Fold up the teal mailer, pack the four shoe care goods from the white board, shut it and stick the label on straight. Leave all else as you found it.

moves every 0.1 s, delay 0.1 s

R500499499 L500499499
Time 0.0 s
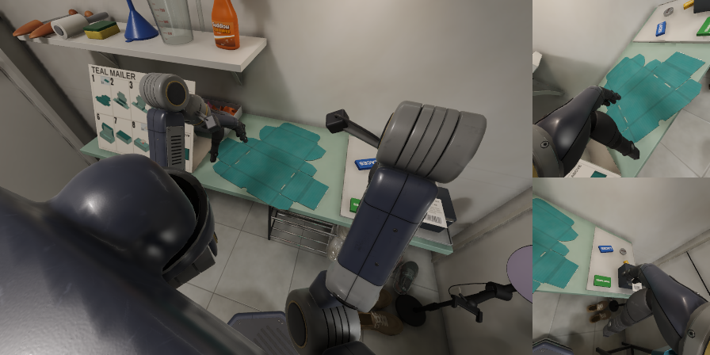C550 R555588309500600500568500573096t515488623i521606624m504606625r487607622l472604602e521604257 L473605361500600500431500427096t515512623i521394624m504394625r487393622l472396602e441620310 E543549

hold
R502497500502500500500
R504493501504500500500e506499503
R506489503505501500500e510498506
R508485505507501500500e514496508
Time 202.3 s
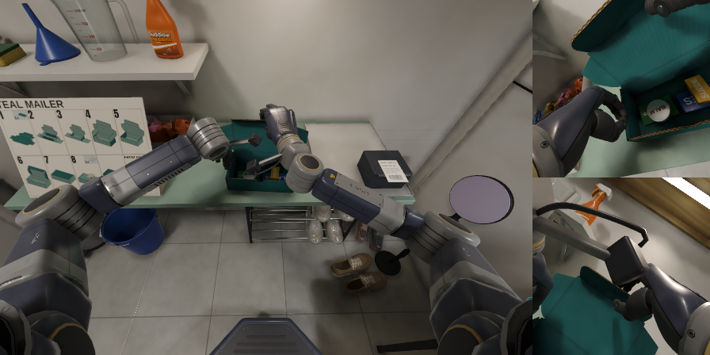C549 R501593377478557579485418555018t515532623i524566625m506564626r490542558l478541553e587604291 L470625364500600500514500401004t516459620i522442622m506439623r490460563l479460557e406588297 E500549

Rt500496501i499500500l501499503 Lt499514503i502485504r500500502l500500502
Ri500498501l500500503 Lt499511502i502485503l500500501
Ri500497501r500500502l500500502 Lt499511502i502485503
Rr500500502 Lt499510502i502485503
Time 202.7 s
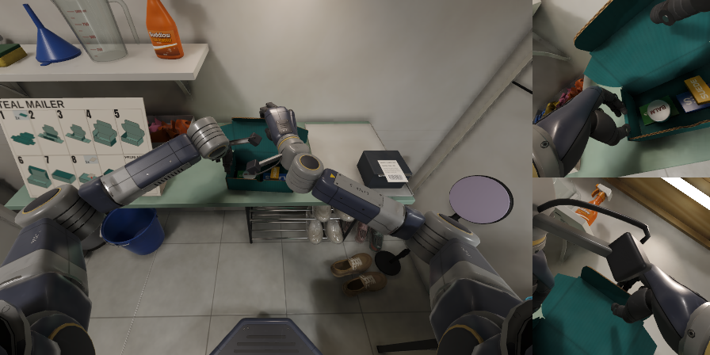C549 R501593378478557579485418555027t515527624i524569625m507568626r490540563l478540557e587604291 L469625364500600501514501401021t515471623i523436625m506433626r490460566l479461559e406588298 E500549

Rr500500502 Lt499509502i502486502
R500498495499501500500r500500502l501500501e502496502 Lt500508502i502486502
R503493481497503499500i500498499e504495501 Lt500507501
R506488468495505499500e505496500 Lt500506501i502491501
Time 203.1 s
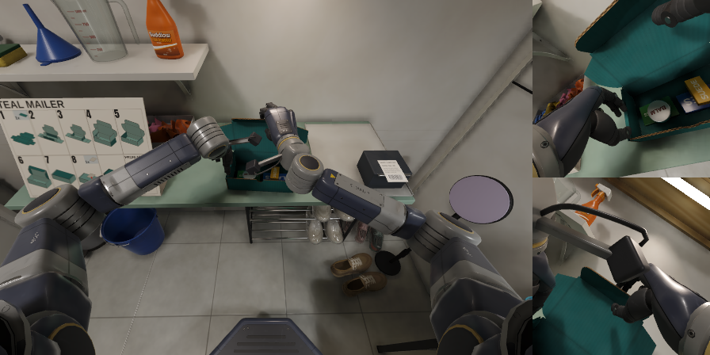C549 R501593376479558579485419556026t515526624i524568626m507568626r490540565l479540558e587603292 L469624364501600501514501401029t515475625i524429626m506433626r490460566l479461560e406588298 E500549

R510486463494505500500l500499501e506496499
R516487467492505501500e510496497 Lt500504501i501494501
R525491481489503505500i500501501e515495492 Li500496501
R531495493486501509500 L498504498t499503501i500498501
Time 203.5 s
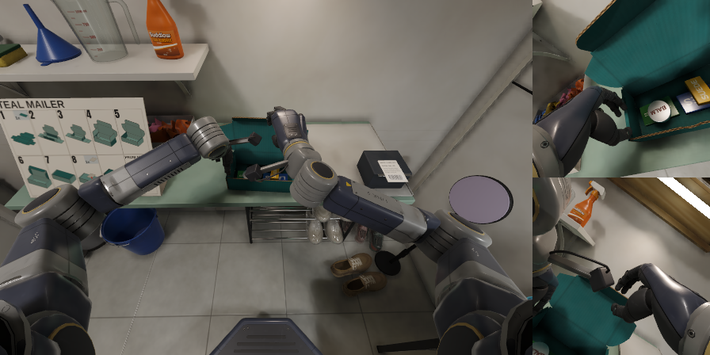C549 R507587361483566573490425565025t515526624i524566625m507568626r490540566l479539560e590602291 L469624365501600501514501401031t515476625i525427627m506433626r490460566l479461560e406588298 E500549

R535496499486500510500i500501500 L494491498499500499500t499503500i500499500
R535496499487499510500 L487478499500500495500t499501500i500500499e487493493
R534496498487499511500 L480472500502499489500t500497499i499505499
R533496496487499511500e524491479 L476476500504499485500t501496499i499506499
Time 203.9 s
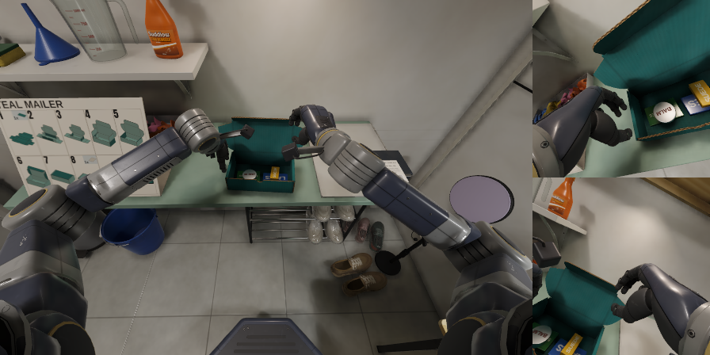C550 R521587359472576559501439579026t515526624i524567625m507568626r490540566l478539560e600600282 L466618364506600501514500401034t514478625i525426626m506433626r490460566l479461560e403587295 E500549

R533498497486499511500e524490478 L474480501504499483500t501496499
R533501500486499511500e519492479 L475482503504499482500
R530503505486500511500e514494484 L476484506504499482500i500501500
R525506511486500511500e508494493 L479485509504499482500
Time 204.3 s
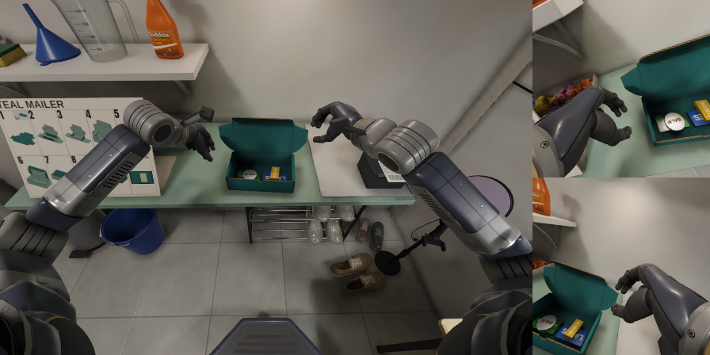C549 R534586359459580544508455589026t515526624i524567625m507568626r490540566l478539560e609597273 L457611365528596506516502401027t515475624i524432626m506433626r490460566l479461560e394592285 E500549

R517510519486500510500e501495503 L487486517504499482500
R509516527487500510500e494496513 L497488526504500483500
R499521536487500509500e488495523 L507490536503500483500
R493525542487501508500e482495530 L512493537503499485500
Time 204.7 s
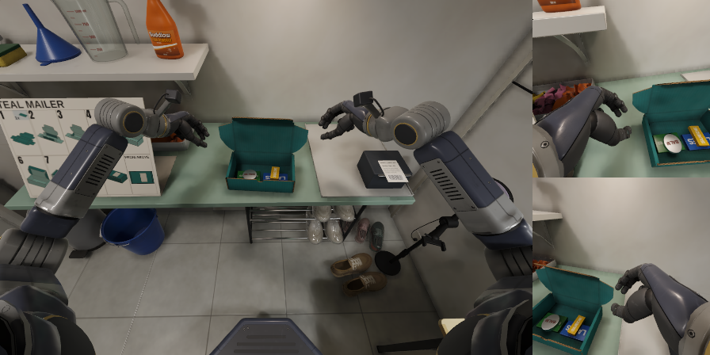C549 R541591366446580528514476596026t515526624i524567625m507568626r490540566l478539560e610594273 L453604373552584511517503402027t515474624i524432626m506433626r490460566l479461560e393597281 E500549

R490525544488501507500e477495532 L509496522
R490522537490501506500e477496528 L503498506501499498500
R493512519495501504500e486498516
hold
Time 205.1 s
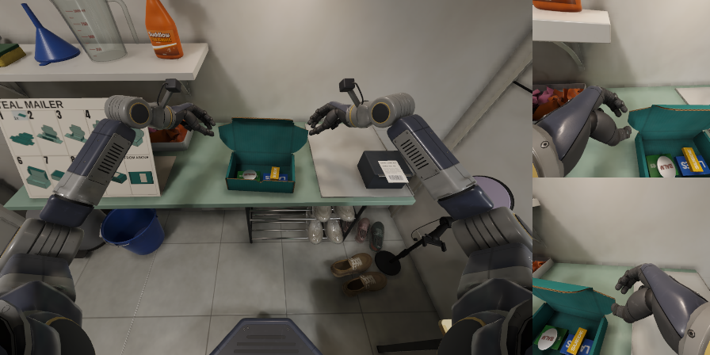C550 R537602384437576512516497599026t515526624i524568625m507568626r490540566l478539560e602592286 L456602383563576514518502402027t515474624i524432626m506433626r490460566l479461560e398597285 E500549

hold
hold
R507492494500502499500 L498495506500504500500
R512486489499505499500 L496492512499508500500
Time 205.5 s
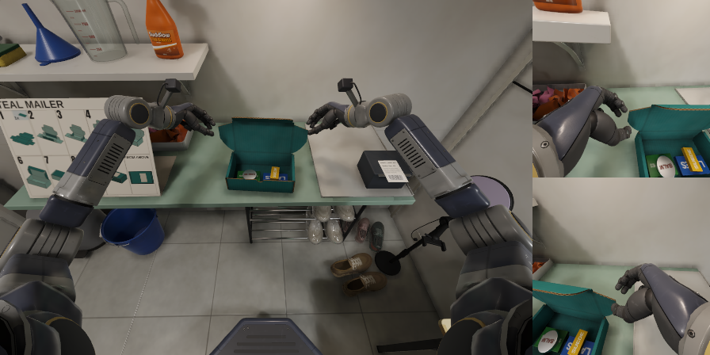C549 R537602385436576513517497599026t515526624i524568625m507568626r490540566l478539560e601592287 L456602384563576513518502402027t515474624i524432626m506433626r490460566l479461560e398597285 E500549

R506494490499506500500 L502499510499507500500
R495509494499505500500 L510510505
R488516498 L513515502
R486516501 L513515501
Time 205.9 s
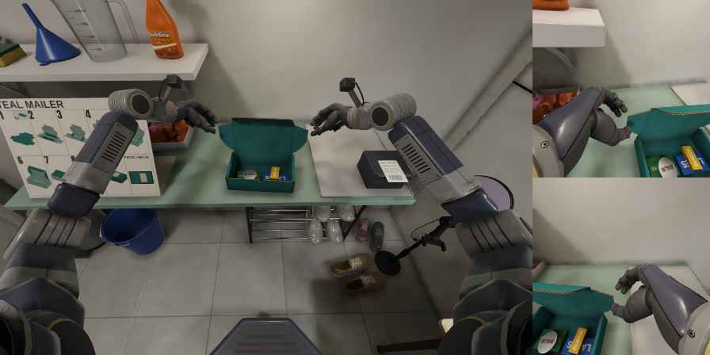C549 R538602382438577517524498597026t515526624i524568625m507568626r490540566l478539560e603592285 L458603388564576507510501401027t515474624i524432626m506433626r490460566l479461560e400594289 E500549

R485517502 L513514500
R486515502e493504505 L512513500
R491509500 L508508500
R497502499500501500500
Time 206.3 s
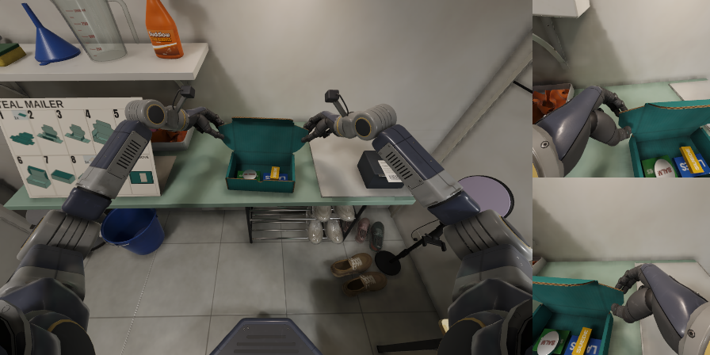C550 R532609383438577517524498597026t515526624i524568625m507568626r490540566l478539560e600595286 L464609388564576508510501401027t515474624i524432626m506433626r490460566l479461560e403597290 E500549

hold
hold
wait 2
Rt500505500i500496500m500494500 Lt500496500i500507500m500505500
hold
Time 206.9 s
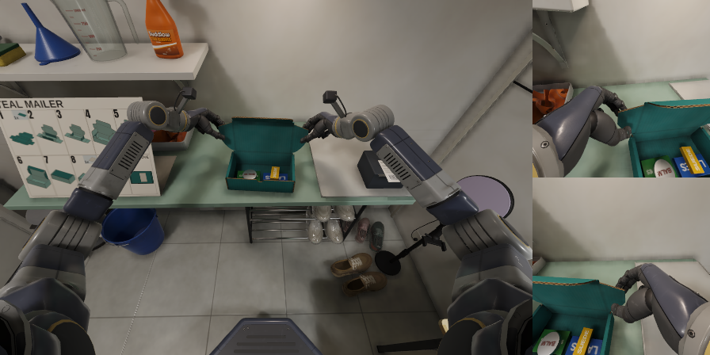C550 R532609383438577517525498597026t515527624i524567625m507568626r490540566l478539560e600595286 L464609388564576508510501401026t515474624i524432626m506433626r490460566l479461560e403598290 E500549

Rt500505500i500496500m500494500 Lt500496500i500507499m500506499
Rt500504500i500496500m500494500 Lt500496500i500507499m500506499
Rt500504500i500496500m500494500 Lt500496500i500506500m500505500
Rt500504500i500496500m500494499 Lt500496500m500504500
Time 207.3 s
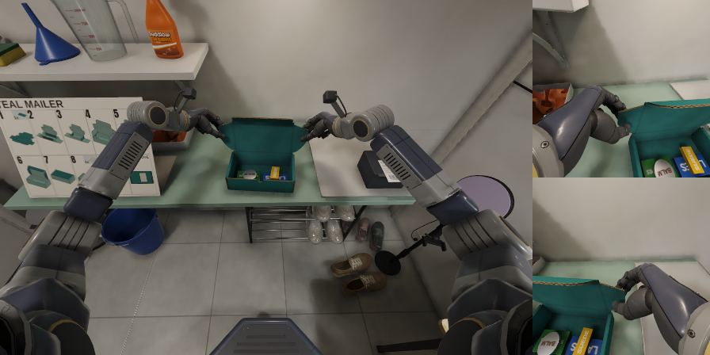C549 R532609383438577517525498597013t515532624i524562625m507560626r490540566l478539560e600595286 L464609388564576508510501401013t515469624i524442625m506441625r490460566l479461560e403598290 E500549

Rt500505500i500495500m500494499 Lt500496500i500505500m500504500
Rt500505500i500495500m500494500 Lt500496500i500506500m500505500
Rt500505500i500495500m500495500 Lt499496500m500505500
Rt500501500i500495500m499500500 Lt499495500m500505500
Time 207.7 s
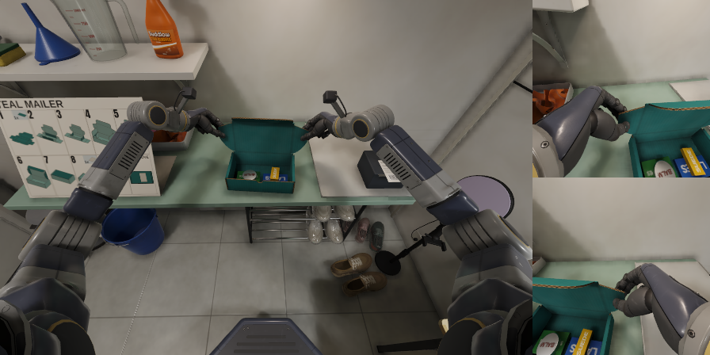C550 R532609383438577517525498597003t515537625i524557625m507554626r490540566l478539560e600595286 L464609388564576508510501401003t516464624i524447626m506446625r490460566l479461560e403598290 E500549

Rt500500499i500495500 Lt500497500m500501500
R500500499t500505498i499499499m499496498 Lt501495498i498505498m500502498
Rt500511497i499498498m500493497r500500498l500501498 Lt501490496i498508497m499504497r500500498l500500497
Rt501516495i498496497m500491496r500500497l501500497 Lt501486494i497509496m499507496r500500497l501500497
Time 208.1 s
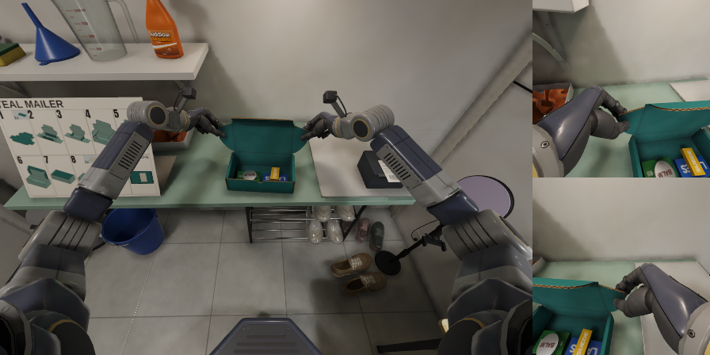C549 R532609383438577517525498597000t515538624i524553625m506553626r490540566l478539560e600595286 L464609388564576508510501401000t515463625i524449626m506447625r490460566l479461559e403598290 E500549

Rt501516495i499495498m500491496l501501497 Li498508497m499506497
Rm499491496r500500497l501501497 Lr500500497l501499497
Rr500500497 Li498508497r500500497
R500499497500503500500l500500498 L500499497500497500500
R499499494500509500500r500500497l500500498 L501499493500491500500r500500497l500500498e495501494
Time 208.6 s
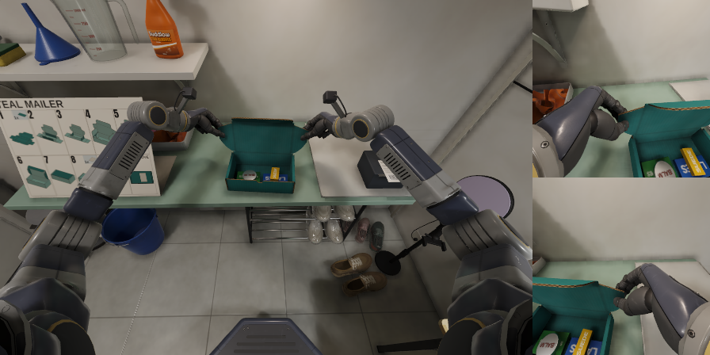C549 R532609383438577517525498597000t515540624i524553625m507553626r490540562l479540556e600595286 L464609388564576508510501401000t515462624i524450626m506448625r490460562l479460556e404598290 E500549

R498499491500514500500 L502499490500486500500
R497499489500516500500m499490495r500501497l500501498 L503499489501485500500
R495499489500516500500 L504499489500485500500r500499498l500499498
R493499490500515501500 L506499489500485500500
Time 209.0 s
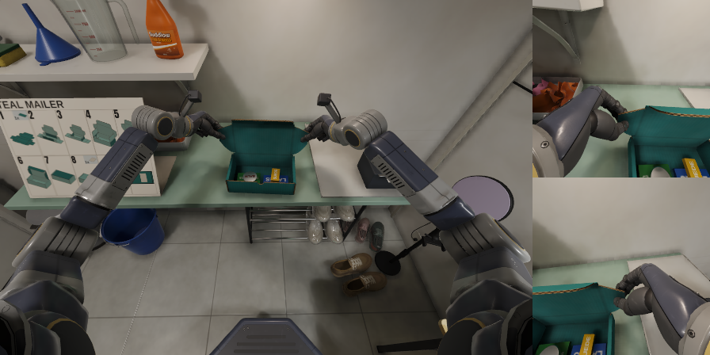C549 R531609380442577528542498591000t515540624i524553625m506553626r490540559l479540553e599598285 L464610386562576519528502404000t514462624i524450625m506447625r491460559l479460553e402600287 E500549

R490499490500515501500r500501498l500501498e489503508 L508499489500485499500
R487500489500515500500 L511500488500485499500t504487496m500507497r499499499l500499499
R483500488501514500500 L515500487501486499500
R479501487502514501500t503513495m499489494r499502499 L520501485501486499500e513506507
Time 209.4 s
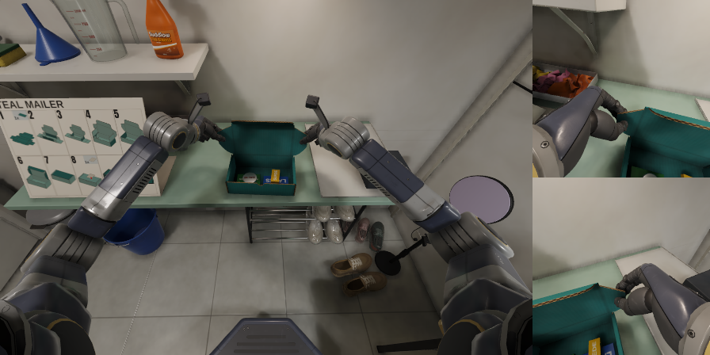C549 R530609377451577541563498578000t514541624i524553625m507554626r490541556l478542551e595600288 L465609382556576534550502413000t513461623i524450626m506447625r490459557l479459551e404604285 E500549

R481502490502510501500 L519501487501490500500t505489497i497510497m500509496r500499499e512503507
R487502494m499493497 L513500493501496500500
R490502496499499500500
Rt497514495m499494497 Lt504488496m499504498r500498499
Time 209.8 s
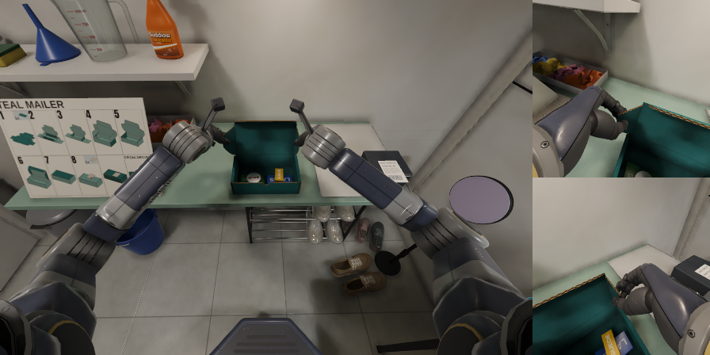C549 R526609374458575551575496566000t518539625i524558626m506551625r490543556l478542551e589601291 L468609378550575544563503423000t515461624i525448626m507449625r490458556l478458551e408606287 E500549

hold
Lt503486495m499502499
R492501498500496501500 L508501497500498500500
R492502497500495501500t496514495 L511502493501490499500
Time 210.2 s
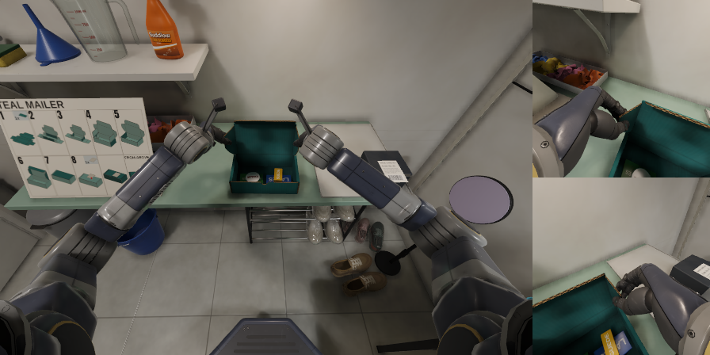C549 R526609374459575551575496566000t518539625i524558626m506551625r490543556l478542551e588601292 L469609378550575544564503423000t515462624i525448626m506450624r490457556l478458551e408606287 E500549

R493502496500494500500 L514503490502485499500
R493502496501494500500 L516503489502483499500
R492502497501494500500 L518503491501483499500e526498518
R491502498501494500500t495514495m500495498 L522503493500483499500e530494522
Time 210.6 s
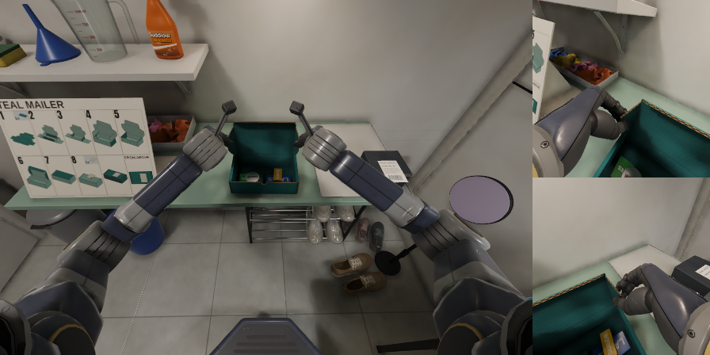C549 R526609374457575551573495568000t518539625i524558626m506551625r490543556l478542551e589602290 L471610376540573556579504439000t517462624i526446627m506450624r490457556l478458551e415609290 E500549

L520503495499487500500t499486495i495514495m501500500
L514502497499495500500t498487495m500502498
R491502498499496501500 L510502498
hold
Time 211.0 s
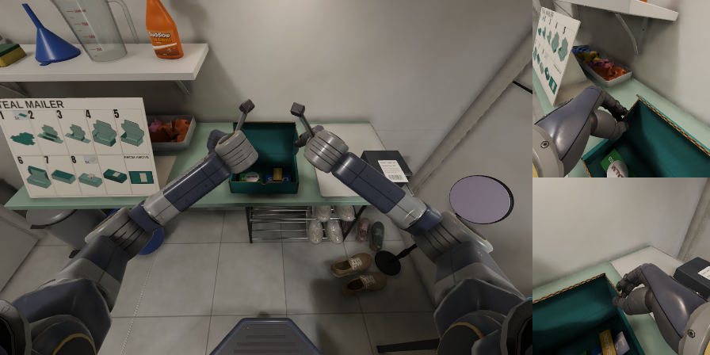C549 R526609374456574551572494570000t518539625i524558626m506551625r490543556l478542551e590602290 L475609374528572564590503457000t520463625i526444627m506451624r490457556l478458551e424607296 E500549

Rt494514495 Lt496487495
hold
R489503496501501501500 L507504497500507500500
R486505493502507501500t493514494 L505505495501511501500
